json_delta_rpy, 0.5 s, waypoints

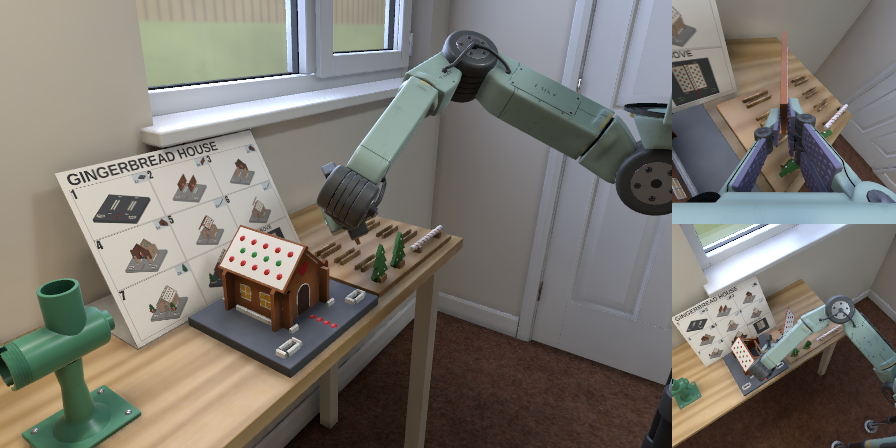R 672 238 132, 52 -69 -50, -59 -72 38, 8. Base. Camera 154 910 475, 59 -72 -38, -77 -63 0

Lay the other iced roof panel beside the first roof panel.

{"arm": {"position": {"x": -35.0, "y": 92.0, "z": 14.8}, "rotation": {"roll": -12.8, "pitch": 9.4, "yaw": 28.4}}}
